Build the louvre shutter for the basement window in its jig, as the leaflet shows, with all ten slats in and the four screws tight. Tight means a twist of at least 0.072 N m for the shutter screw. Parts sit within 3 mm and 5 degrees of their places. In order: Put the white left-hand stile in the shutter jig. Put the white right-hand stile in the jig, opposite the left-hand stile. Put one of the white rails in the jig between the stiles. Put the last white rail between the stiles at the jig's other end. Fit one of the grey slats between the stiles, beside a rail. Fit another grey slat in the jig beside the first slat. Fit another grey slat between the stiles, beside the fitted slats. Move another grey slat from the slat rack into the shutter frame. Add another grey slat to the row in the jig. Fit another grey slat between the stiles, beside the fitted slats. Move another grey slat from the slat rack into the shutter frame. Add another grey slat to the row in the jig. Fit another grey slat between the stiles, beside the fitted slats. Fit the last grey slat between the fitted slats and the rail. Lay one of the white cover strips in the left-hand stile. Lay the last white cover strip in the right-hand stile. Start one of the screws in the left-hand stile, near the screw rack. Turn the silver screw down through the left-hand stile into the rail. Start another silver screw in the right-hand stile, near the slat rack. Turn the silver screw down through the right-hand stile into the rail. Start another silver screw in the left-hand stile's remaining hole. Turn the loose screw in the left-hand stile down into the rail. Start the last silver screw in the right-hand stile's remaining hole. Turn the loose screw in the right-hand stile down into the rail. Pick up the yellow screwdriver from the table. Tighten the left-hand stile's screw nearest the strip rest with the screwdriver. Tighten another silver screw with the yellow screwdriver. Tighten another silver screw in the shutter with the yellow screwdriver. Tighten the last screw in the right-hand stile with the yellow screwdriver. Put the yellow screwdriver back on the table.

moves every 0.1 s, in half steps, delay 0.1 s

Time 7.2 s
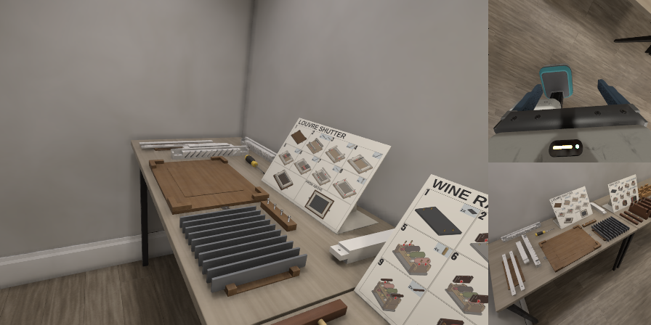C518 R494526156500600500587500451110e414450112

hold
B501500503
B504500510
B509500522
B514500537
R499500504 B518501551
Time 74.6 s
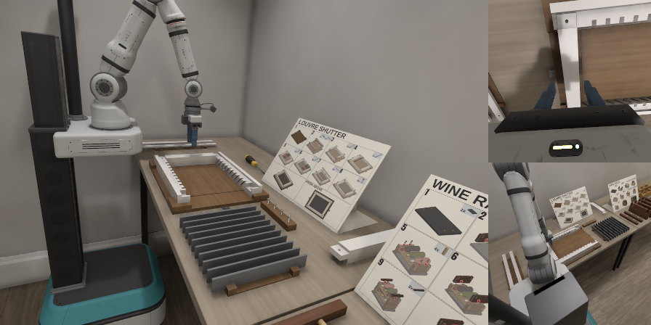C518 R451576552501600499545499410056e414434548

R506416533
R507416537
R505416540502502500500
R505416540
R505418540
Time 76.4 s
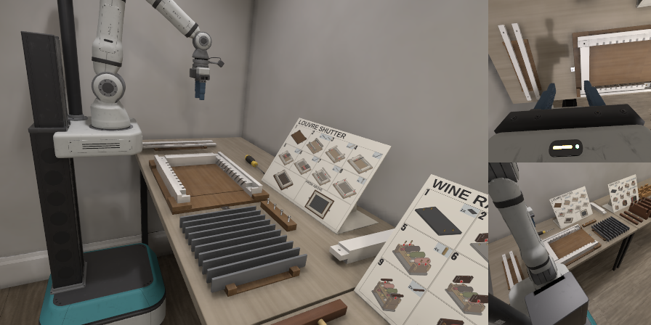C518 R454532571500600500544500410056e380424546

hold
hold
hold
B498500500
B492500500
B484500500
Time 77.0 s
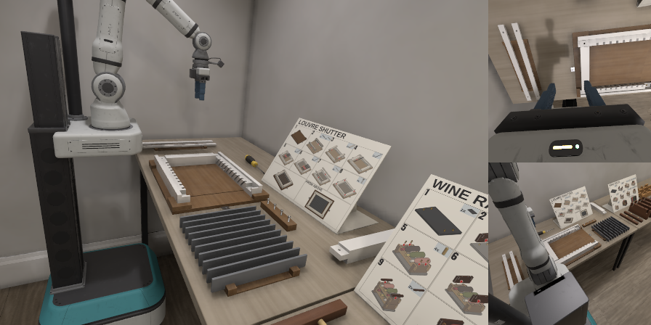C518 R454532571500600500544500410056e380424546

B476500500
B468500500
B461500500
B455500500
B449500500
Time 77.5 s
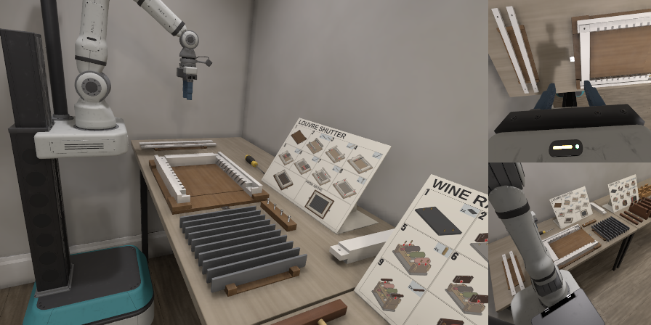C518 R440532565500600500544500410056e367424540

B446500500
B444500500
B443500500
B444500500
B447500500
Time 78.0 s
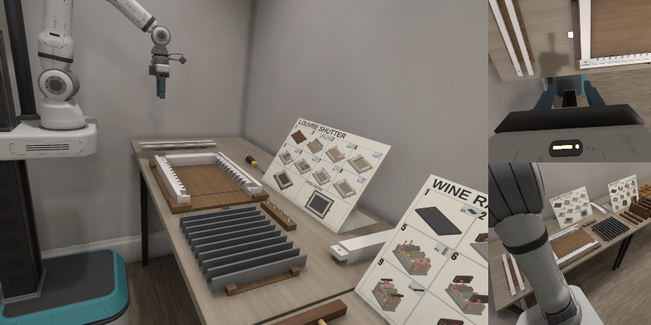C518 R414532552500600500544500410056e342424528

B451500500
B456500500
B463500500
B470500500
B478500500
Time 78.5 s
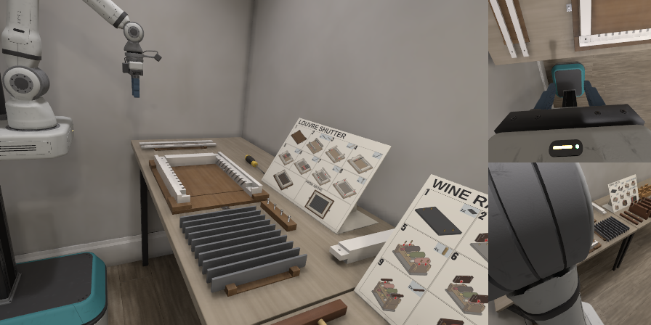C518 R393532543500600500544500410056e320424518

B487500500
hold
B500500496
B502500489
B504500479
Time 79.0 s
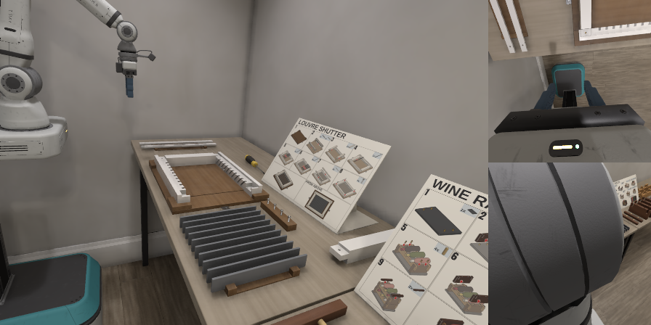C518 R390532541500600500544500410056e315424515

R500500498 B506500468
R502500498500502500500 B507500459
B508499449
B509499440
B510498431
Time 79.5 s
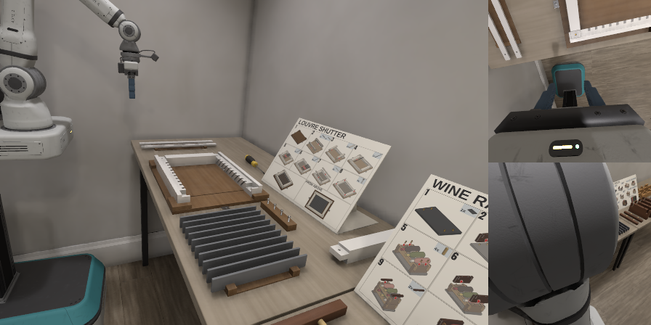C518 R395532533500600500535499406056e318424515

B511498423
R500500498 B511498414
R500500498 B513497409
B514496403
B515495398
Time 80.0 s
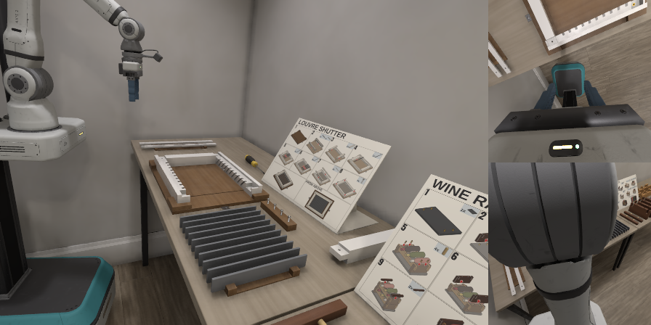C518 R404532513500600499515499401056e325424512

B514496394
B515493393
B517490394
B515492394
B515492392
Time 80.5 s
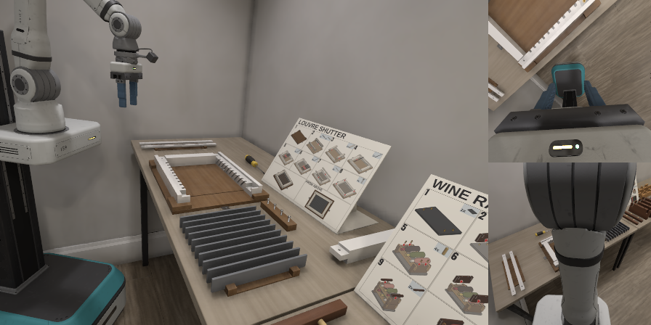C518 R410532484500600500487500401056e333424504

R493496505 B518487396
B519487400
R504504491 B516492405
B517488405
B521482419
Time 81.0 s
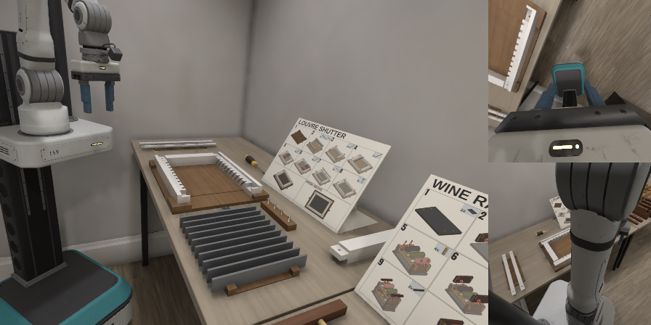C518 R402531449500600499450499413056e339424496

R504508479 B517487423
B514489422
B514483431
B512482433
B509485431
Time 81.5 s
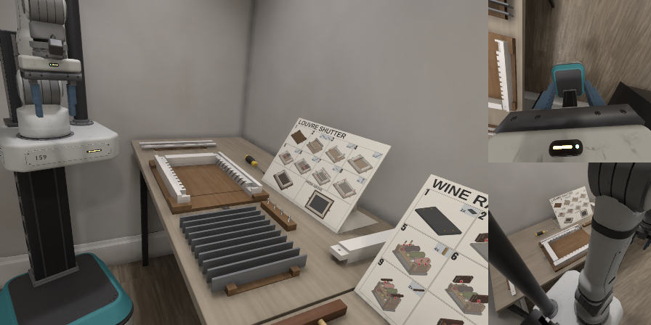C518 R390532418500600500428500430056e343424483

B510482433
B510478444
B506480449
B504480449
B504476460
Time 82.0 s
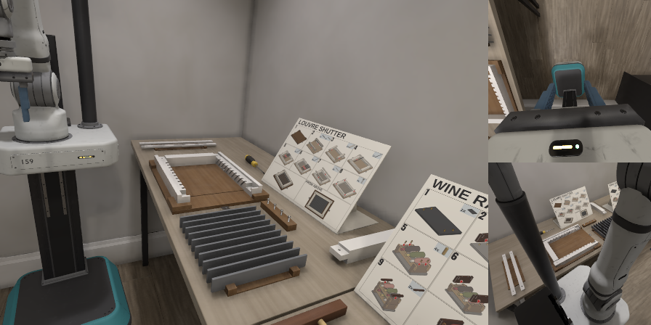C518 R376532403500600500415500448056e344424475

R499502492 B503476465
B501477467
B501475473
B501474483
B500475489
